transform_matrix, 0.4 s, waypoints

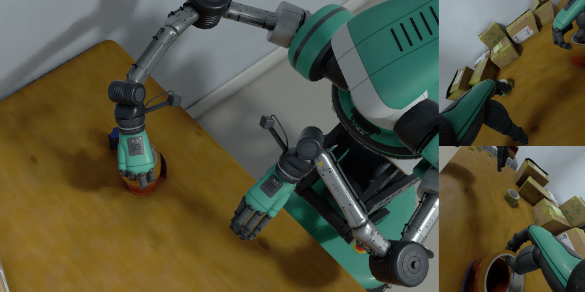R 649 -240 103, -4 -2 -100, 50 87 -3, 6, tips 14 35 124, 24 54 124, 7 56 125, -10 43 56, -22 42 51. L 542 10 169, 0 0 -100, -100 0 0, 96, tips 15 12 123, 21 -106 124, 4 -106 125, -13 -107 122, -28 -104 102. Camera 1099 371 1459, -40 -35 -85, -74 66 8
right matrix: -0.868 0.495 -0.040 0.649 0.496 0.868 -0.016 -0.240 0.027 -0.034 -0.999 0.103; gripper: 0.006; thumb: 0.014 0.035 0.124; index: 0.024 0.054 0.124; middle: 0.007 0.056 0.125; ring: -0.010 0.043 0.056; little: -0.022 0.042 0.051
left matrix: 0.000 -1.000 0.003 0.542 -1.000 0.000 -0.002 0.010 0.002 -0.003 -1.000 0.169; gripper: 0.096; thumb: 0.015 0.012 0.123; index: 0.021 -0.106 0.124; middle: 0.004 -0.106 0.125; ring: -0.013 -0.107 0.122; little: -0.028 -0.104 0.102

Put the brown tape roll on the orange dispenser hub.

right matrix: -0.868 0.496 -0.041 0.642 0.497 0.868 -0.017 -0.239 0.027 -0.035 -0.999 0.104; gripper: 0.000; thumb: 0.019 0.052 0.118; index: 0.021 0.045 0.121; middle: 0.006 0.050 0.122; little: -0.021 0.041 0.052
left matrix: 0.000 -1.000 0.003 0.541 -1.000 0.000 -0.002 0.010 0.002 -0.003 -1.000 0.169
